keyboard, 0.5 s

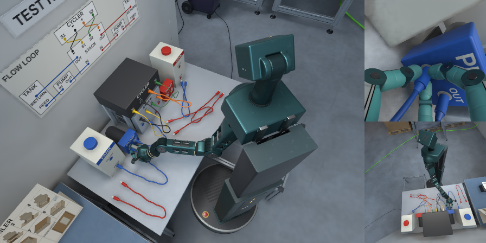R -374 1192 516, -80 42 43, 23 -45 86, 11, tips 0 -14 150, 12 7 150, -13 7 150. Base. Camera 2055, -6 86 50, 100 6 0

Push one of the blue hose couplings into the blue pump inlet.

> a1 f4
